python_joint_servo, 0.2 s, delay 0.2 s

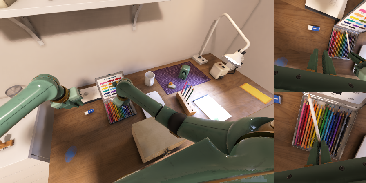R joints 33 4 -33 77 51 -102 32, 514 -81 89, 21 13 -97, 51 -86 -1, 6. L joints 60 32 -65 95 85 -96 87, 520 128 209, 25 -18 -95, 3 -98 20, 12. Torso joints 405. Base. Head -22 50. Camera 116 -29 688, 59 -24 -77, -38 -93 0
right.servo_j([0.574, 0.077, -0.575, 1.340, 0.886, -1.782, 0.559])
right.gripper.move(0.006)
left.servo_j([1.039, 0.563, -1.134, 1.662, 1.482, -1.668, 1.522])
left.gripper.move(0.012)
torso.move(0.405)
base.move(0.000, 0.000, 0.000)
head.move(-0.387, 0.873)

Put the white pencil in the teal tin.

right.servo_j([0.480, 0.119, -0.453, 1.387, 0.748, -1.782, 0.917])
right.gripper.move(0.000)
